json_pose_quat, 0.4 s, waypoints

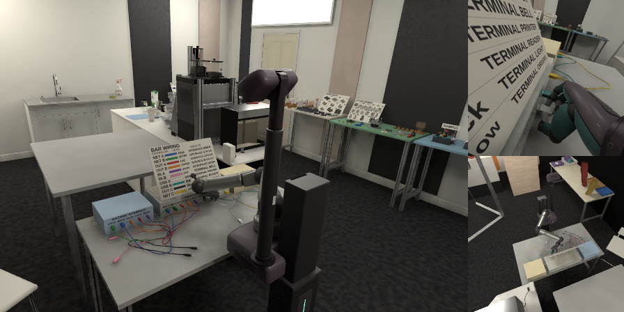R 662 -98 38, 44 -12 -89, -3 -99 12, 5, tips 18 33 107, 18 59 109, 6 46 62, -10 43 56, -22 42 50. Base. Camera -656 796 901, 73 -59 -34, -62 -78 4
{"arm": {"position": [0.662, -0.098, 0.038], "rotation": [0.063, 0.972, -0.002, 0.226], "gripper": 0.005, "thumb": [0.018, 0.033, 0.107], "index": [0.018, 0.059, 0.109], "middle": [0.006, 0.046, 0.062], "ring": [-0.010, 0.043, 0.056], "little": [-0.022, 0.042, 0.050]}, "base": [0.000, 0.000, 0.000]}

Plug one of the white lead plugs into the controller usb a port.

{"arm": {"position": [0.666, -0.098, 0.037], "gripper": 0.000, "thumb": [0.020, 0.049, 0.098], "index": [0.021, 0.043, 0.098], "middle": [0.006, 0.045, 0.063], "ring": [-0.010, 0.044, 0.055], "little": [-0.021, 0.042, 0.051]}}
